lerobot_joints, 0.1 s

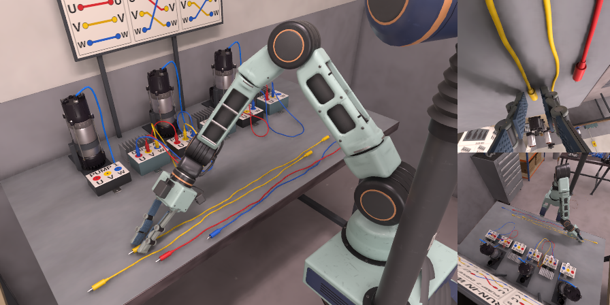R joints -8 37 21 113 73 33 46, 434 396 23, -1 74 -67, -100 -2 -2, 25. Torso joints 244. Base. Camera -204 596 715, 65 -51 -56, -63 -77 -4
{"j1.pos": -7.8, "j2.pos": 37.5, "j3.pos": 20.8, "j4.pos": 113.2, "j5.pos": 73.5, "j6.pos": 32.8, "j7.pos": 46.0, "grip.pos": 18, "t1.pos": 244.1, "forward.pos": 0.0, "left.pos": 0.0, "turn_left.pos": 0.0}

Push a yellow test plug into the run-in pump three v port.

{"j1.pos": -8.1, "j2.pos": 37.8, "j3.pos": 20.5, "j4.pos": 112.9, "j5.pos": 72.9, "j6.pos": 32.9, "j7.pos": 46.8, "grip.pos": 0, "t1.pos": 243.7, "forward.pos": 0.0, "left.pos": 0.2, "turn_left.pos": 0.0}
